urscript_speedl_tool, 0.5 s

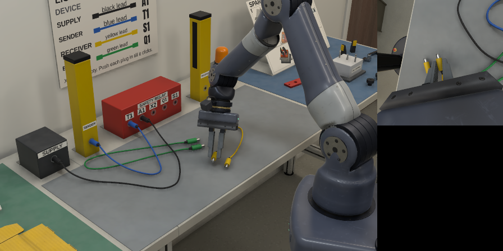R 70 829 1315, -11 89 -44, -97 0 25, 14. Base. Camera 1660, 0 49 87, 100 1 0

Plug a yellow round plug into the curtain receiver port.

speedl(in_tool([-0.030, -0.016, -0.131, -0.18, 0.00, 0.36]), a=5)
rq_move(255)
set_base([0.000, 0.000, 0.000])
